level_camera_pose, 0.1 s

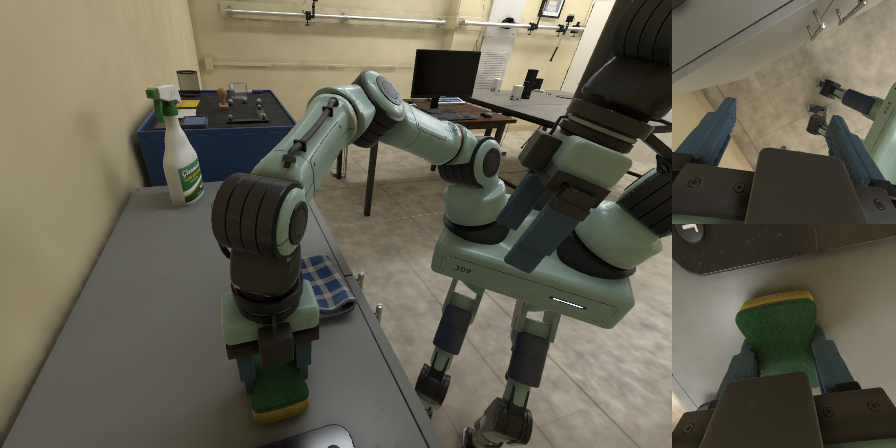R -58 362 232, 0 100 0, -95 0 -30, 53. L 225 200 311, -26 97 3, 35 7 94, 94. Camera 382, 2 53 85, 100 -4 0
R485590308500600500405500470053 L556550328474597503535507594094

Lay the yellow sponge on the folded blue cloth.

R485590308500600500405500470048
